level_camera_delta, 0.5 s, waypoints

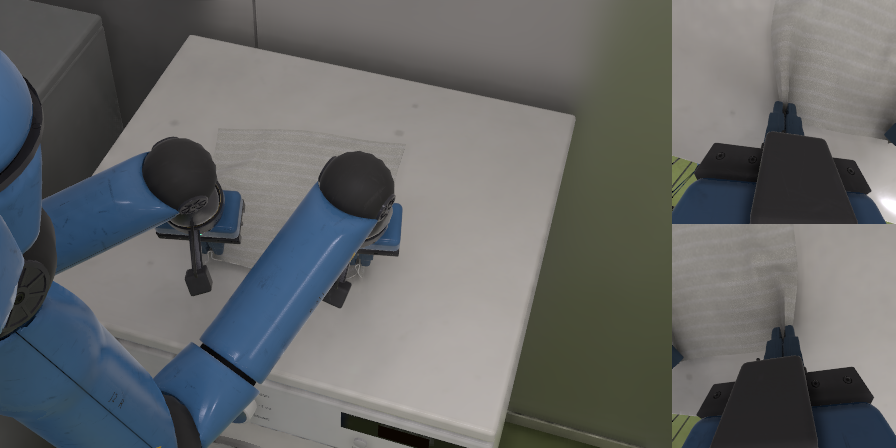R 34 936 819, 4 91 42, 100 0 -9, 6. L -145 936 837, 4 91 42, 100 0 -9, 6. Camera 1820, 0 73 68, 100 -1 0

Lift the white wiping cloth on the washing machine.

R480498462488500501499 L481497462488500501499
